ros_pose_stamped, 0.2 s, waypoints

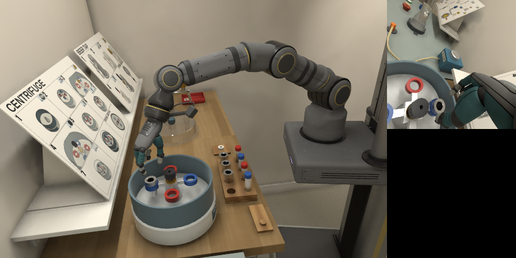R 560 370 169, 1 -4 -100, 51 86 -2, 27, tips 13 12 105, 13 67 105, 6 36 62. Base. Camera 339 905 563, 17 -87 -47, -99 -15 -9
pose: {position: {x: 0.5599, y: 0.3702, z: 0.1689}, orientation: {x: 0.263, y: 0.965, z: -0.016, w: 0.012}}
gripper: {position: 0.0265}
thumb: {thumb_x: 0.0129, thumb_y: 0.0123, thumb_z: 0.1049}
index: {index_x: 0.0127, index_y: 0.0666, index_z: 0.1052}
middle: {middle_x: 0.0057, middle_y: 0.0362, middle_z: 0.0619}
base: {forward: 0.0000, left: 0.0000, turn_left: 0.000}

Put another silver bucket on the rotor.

pose: {position: {x: 0.5397, y: 0.3565, z: 0.1721}, orientation: {x: 0.263, y: 0.965, z: -0.017, w: 0.011}}
gripper: {position: 0.0266}
thumb: {thumb_x: 0.0130, thumb_y: 0.0118, thumb_z: 0.1049}
index: {index_x: 0.0128, index_y: 0.0668, index_z: 0.1052}
middle: {middle_x: 0.0057, middle_y: 0.0363, middle_z: 0.0616}
base: {forward: 0.0000, left: 0.0001, turn_left: 0.000}
